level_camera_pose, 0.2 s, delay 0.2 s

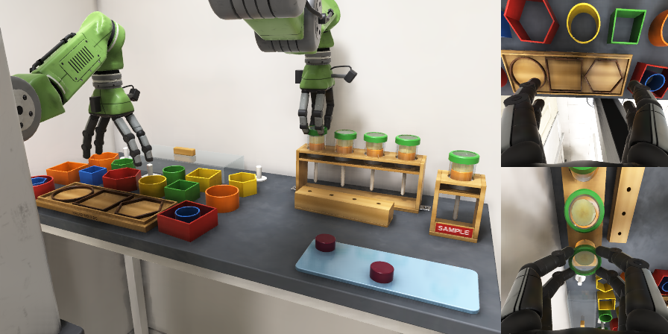R 156 217 963, 2 100 2, -44 3 -90, 31, tips 19 -22 145, 18 24 146, -18 24 146, -18 -23 145. L -303 249 866, 0 100 0, 90 0 -44, 126, tips 18 74 147, 18 -74 147, -18 -74 147, -18 74 147. Base. Camera 387, -1 31 95, 100 2 0
R539554491502600502456503410031t500500500i500500500m500500500r500500500 L424562466500600500590500456126t500500500i500500500m500500500r500500500 B500500500

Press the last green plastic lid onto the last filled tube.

R539558490501600500456501410016t499523491i501466485m501467485r501533486 L424562467500600500590500456126
